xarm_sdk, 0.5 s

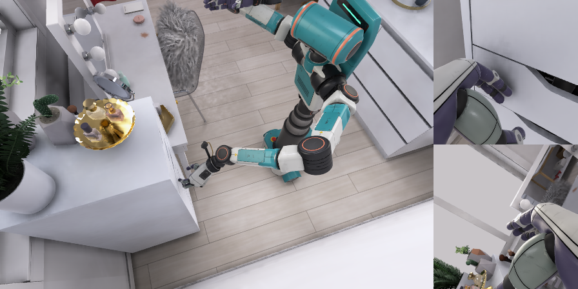R 460 -146 498, 77 62 13, 63 -77 -8, 93, tips 15 -10 122, 21 103 119, 4 105 123, -13 105 119, -28 101 98. L 744 241 35, 52 -48 -71, -68 -73 0, 46, tips 15 -17 122, 24 -78 122, 6 -78 123, -9 -31 78, -19 -32 70. Camera 705 625 1018, -12 -44 -89, -95 30 -2
right.set_servo_cartesian([460.0, -145.8, 498.0, -32.2, -80.9, -108.8])
right.set_gripper_position(850)
right.move_thumb(14.8, -9.7, 122.0)
right.move_index(21.3, 103.4, 119.1)
right.move_middle(3.9, 105.1, 122.9)
right.move_ring(-12.5, 105.4, 119.5)
right.move_little(-28.4, 101.5, 98.4)
left.set_servo_cartesian([743.9, 241.1, 34.5, -179.8, -44.7, -42.9])
left.set_gripper_position(420)
left.move_thumb(15.1, -17.0, 121.9)
left.move_index(23.7, -78.2, 122.1)
left.move_middle(6.2, -77.6, 122.9)
left.move_ring(-8.7, -31.5, 78.1)
left.move_little(-18.6, -32.5, 70.2)

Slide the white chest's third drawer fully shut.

right.set_servo_cartesian([460.5, -145.5, 497.9, -32.3, -80.9, -108.7])
left.set_servo_cartesian([750.2, 240.7, 34.8, -179.7, -44.7, -43.0])
left.set_gripper_position(436)
left.move_thumb(15.2, -17.1, 121.9)
left.move_index(25.6, -83.1, 122.8)
left.move_middle(6.2, -78.2, 122.9)
left.move_ring(-9.0, -30.5, 76.9)
left.move_little(-18.0, -32.9, 70.1)
